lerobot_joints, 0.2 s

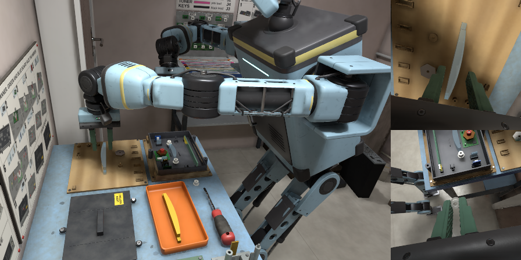R joints 110 77 -90 133 -73 58 -39, 360 -211 970, 2 58 -82, 100 -3 1, 12. L joints 113 -8 -99 39 -83 83 135, 613 -25 910, -1 0 -100, 100 -3 -1, 34. Torso joints 430. Base. Camera 599 758 1399, -30 -82 -48, -95 29 9
{"right_j1.pos": 109.5, "right_j2.pos": 77.1, "right_j3.pos": -90.0, "right_j4.pos": 133.3, "right_j5.pos": -73.1, "right_j6.pos": 58.1, "right_j7.pos": -38.5, "right_grip.pos": 11, "left_j1.pos": 112.7, "left_j2.pos": -7.9, "left_j3.pos": -99.4, "left_j4.pos": 38.7, "left_j5.pos": -83.1, "left_j6.pos": 83.5, "left_j7.pos": 134.7, "left_grip.pos": 31, "t1.pos": 429.9, "forward.pos": 0.0, "left.pos": 0.0, "turn_left.pos": 0.0}

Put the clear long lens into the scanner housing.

{"right_j1.pos": 109.5, "right_j2.pos": 77.1, "right_j3.pos": -90.0, "right_j4.pos": 133.3, "right_j5.pos": -73.1, "right_j6.pos": 58.1, "right_j7.pos": -38.5, "right_grip.pos": 0, "left_j1.pos": 110.5, "left_j2.pos": -10.3, "left_j3.pos": -100.1, "left_j4.pos": 34.8, "left_j5.pos": -84.0, "left_j6.pos": 81.8, "left_j7.pos": 133.4, "left_grip.pos": 31, "t1.pos": 429.9, "forward.pos": 0.0, "left.pos": 0.0, "turn_left.pos": 0.0}
